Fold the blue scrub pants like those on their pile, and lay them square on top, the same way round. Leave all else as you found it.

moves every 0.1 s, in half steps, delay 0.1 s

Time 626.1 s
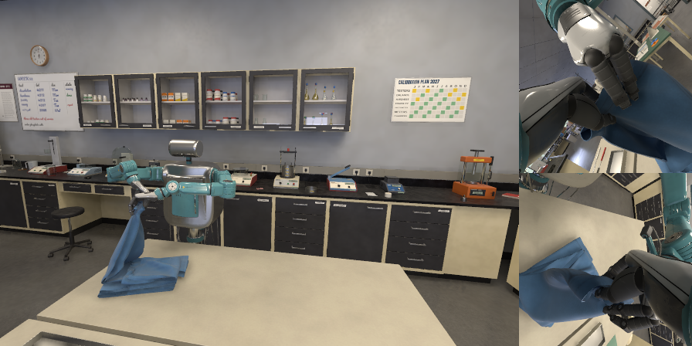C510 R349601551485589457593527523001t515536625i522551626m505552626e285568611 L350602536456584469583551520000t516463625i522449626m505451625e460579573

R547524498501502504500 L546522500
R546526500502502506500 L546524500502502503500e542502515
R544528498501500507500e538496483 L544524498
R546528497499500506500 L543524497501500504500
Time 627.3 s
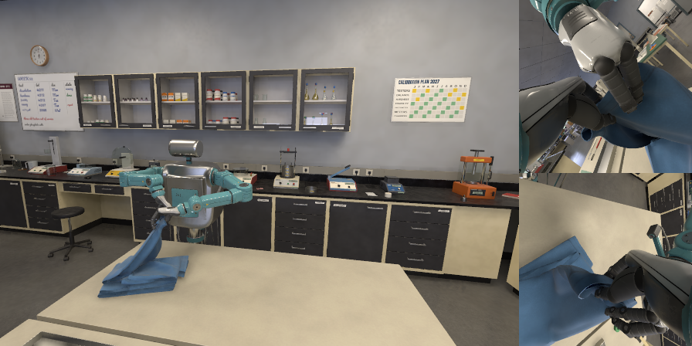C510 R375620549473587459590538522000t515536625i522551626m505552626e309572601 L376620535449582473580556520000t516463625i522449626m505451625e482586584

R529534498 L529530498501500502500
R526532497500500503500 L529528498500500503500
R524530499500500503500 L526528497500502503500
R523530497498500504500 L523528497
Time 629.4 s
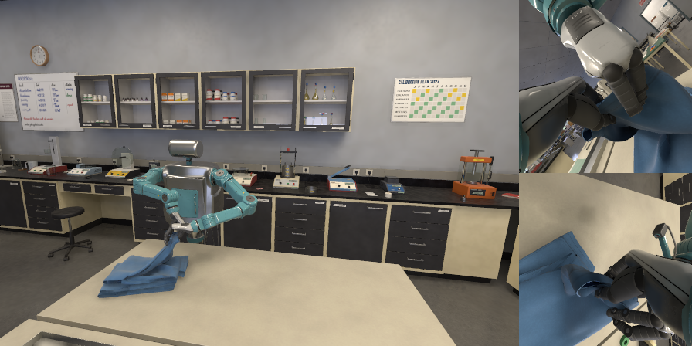C510 R390640547466584458586546521000t515536625i522551626m505552626e329581600 L390638533445579474578560519000t516463625i522449626m505451625e488607595

R487474503500500497500 L487474503500500497500
R487472503499500496500 L487472503500500497500
R485472504499500496500 L485472504500500497500
R484470502500500497500 L484470502500500497500
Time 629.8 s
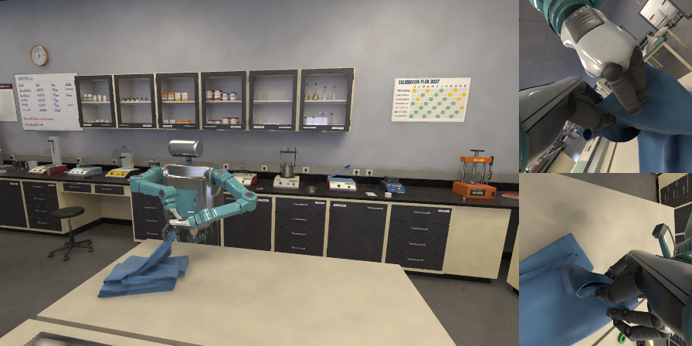C510 R387634548468585458588543521000t515536625i522551626m505552626e322578599 L387632533447581474579558519000t516463625i522449626m505451625e488599591

R482468504502500496500 L482468504500500497500
R480468503502500496500 L481468505499500496500
R478468505501500494500 L480468503499498496500
R477466503 L477466503500498497500
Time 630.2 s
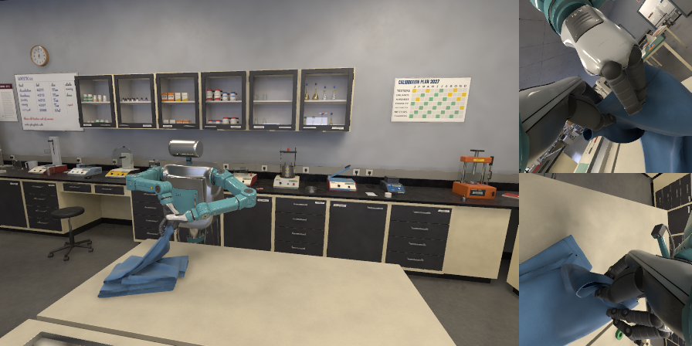C510 R383627549471586458589540522000t515536625i522551626m505552626e317576600 L383626534449582474580556519000t516463625i522449626m505451625e487592588

R477464503499500496500 L475464504500500497500
R477464503501498494500 L475464504501500494500e486456483
R474464503 L475464504501500494500e484454482
R471462502499500496500 L472464504499500496500
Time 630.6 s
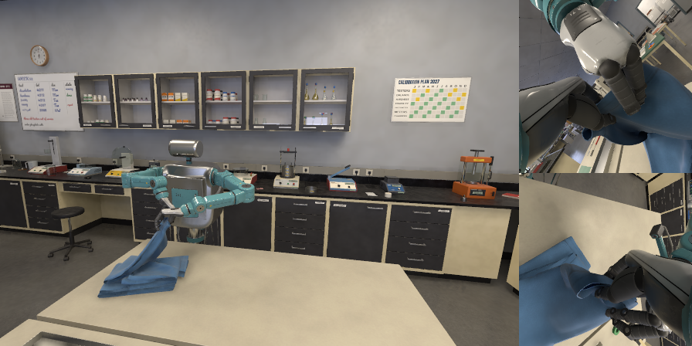C510 R378620549475587458590537522000t515536625i522551626m505552626e311573601 L378619535452584473582554520000t516463625i522449626m505451625e484584584

R470462504501500494500 L470464504499500496500
R467462503501500494500 L470462504501498494500
R466460502501500494500 L467460503501498494500
R464458503499500493500 L464460503499498493500
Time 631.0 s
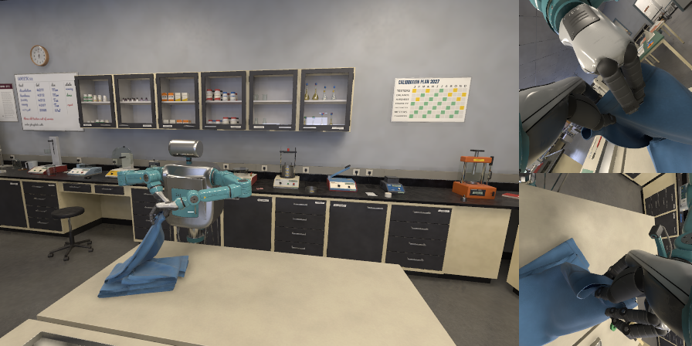C510 R372612550478588458592534522000t515536625i522551626m505552626e303571603 L372611535455585473584551521000t516463625i522449626m505451625e479577581

R461458503499500493500 L461458503
R458458505499498493500 L460458504498500494500
R457458503499498493500 L458460505499500493500
R456460502499500493500 L458460505499498493500
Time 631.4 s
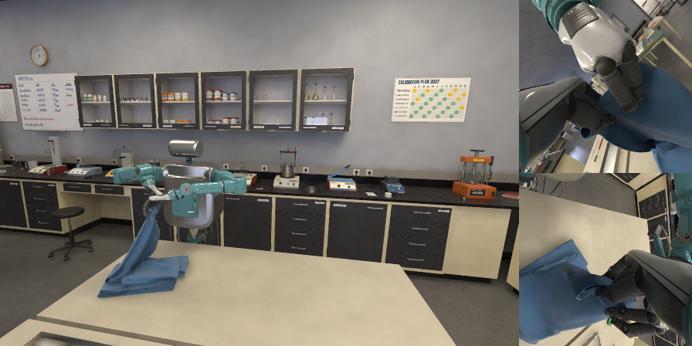C510 R364603551483589457593529523000t515536625i522551626m505552626e295569606 L364603536459587472586547521000t516463625i522449626m505451625e471572577

R454462503501500494500 L455462505499498493500
R455464505501500494500 L455466505
R455466505499500493500 L455468505499500496500e457468491
R454470503499500493500 L457472503499500493500
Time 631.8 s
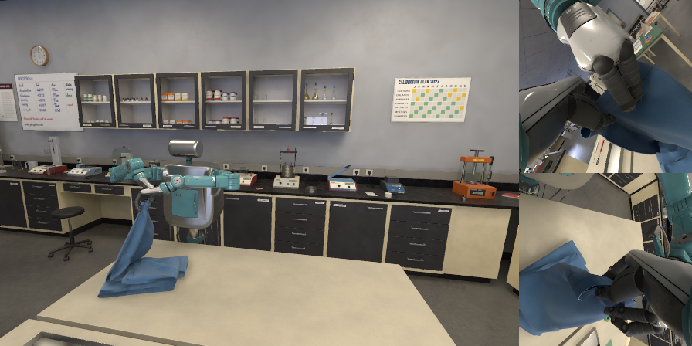C510 R355596551487589457594525523000t515536625i522551626m505552626e290568608 L356596537463589472587543522000t516463625i522449626m505451625e464568575

R454472503498500494500e468490520 L457474503499498493500
R454474503499500496500 L457478503499498496500
R454474500501500494500 L458478502498498497500
R453476499501500494500 L457480501498500497500
